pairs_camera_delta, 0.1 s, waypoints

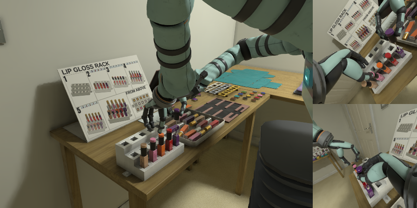R 67 31 774, -2 75 -66, -100 -1 2, 13, tips 13 26 105, 18 52 105, 4 52 105. L -3 71 697, 1 93 37, 66 27 -70, 24, tips 13 -21 104, 17 -57 106, 3 -57 105. Base. Camera 466, 0 -93 -37

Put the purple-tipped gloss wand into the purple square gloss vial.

R: position x=+0 y=+2 z=+1 grip=-13 thumb thumb_x=+2 thumb_y=+9 thumb_z=-2 index index_x=+0 index_y=-6 index_z=-2 middle middle_x=-1 middle_y=-3 middle_z=-1 | L: position x=+0 y=+0 z=+0 grip=-1 thumb thumb_x=+0 thumb_y=+0 thumb_z=+0 index index_x=+0 index_y=+0 index_z=+0 middle middle_x=+0 middle_y=+0 middle_z=+0 | base forward=+0 left=+1 turn_left=+0.0
